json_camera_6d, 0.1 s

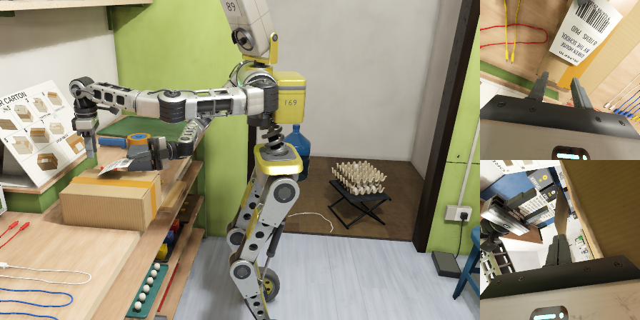R -355 -3 1323, -74 21 -64, 10 97 20, 0. L -481 -27 1296, -1 93 38, 15 38 -91, 44. Base. Camera 675, 1 -92 -38
{"right": {"position": [-0.355, -0.003, 1.323], "rotation": [-0.665, -0.085, 0.742, 0.103, 0.974, 0.203], "gripper": 0.000}, "left": {"position": [-0.481, -0.027, 1.296], "rotation": [0.989, -0.048, 0.140, 0.148, 0.376, -0.915], "gripper": 0.044}, "base": [0.000, 0.000, 0.000]}

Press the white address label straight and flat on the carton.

{"right": {"position": [-0.355, 0.000, 1.323], "rotation": [-0.673, -0.069, 0.737, 0.098, 0.979, 0.181], "gripper": 0.001}, "left": {"position": [-0.475, -0.020, 1.298], "rotation": [0.990, -0.041, 0.133, 0.139, 0.376, -0.916], "gripper": 0.044}, "base": [0.000, 0.000, 0.000]}
